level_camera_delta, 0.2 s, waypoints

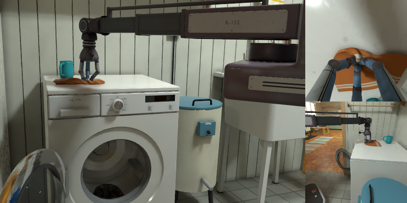R -295 180 1442, -3 100 4, -98 -4 21, 4, tips 0 -8 145, 6 10 147, -7 9 148. Camera 1052, 1 19 98, 100 -3 0

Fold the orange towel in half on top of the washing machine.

R499493510519500511496t500516490i501494499m501495499
